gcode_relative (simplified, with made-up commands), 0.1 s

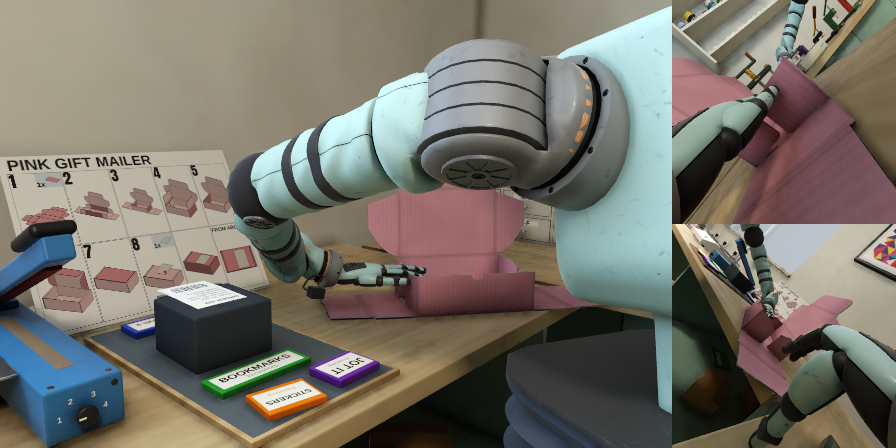R 434 -345 849, 19 51 -84, 32 78 55, 81, tips 5 -15 100, 18 85 106, 3 85 106. L 552 91 798, -4 -52 -86, 8 85 -52, 24, tips 46 -87 63, 25 -117 85, 5 -130 84. Base. Camera -318 511 1118, 92 -34 -17, -34 -94 1

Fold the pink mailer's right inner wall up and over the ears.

T1 G91 G1 X0.7 Y7.6 Z1.0 A-0.9 B0.2 C0.2 S79.9
T1 M100 (thumb) 1.1 1.2 0.6
T2 G91 G1 X-0.4 Y0.2 Z0.2 A0.0 B0.0 C0.0 S22.7
T2 M100 (index) -0.9 -0.6 -0.9
T2 M100 (middle) -0.1 0.9 0.5
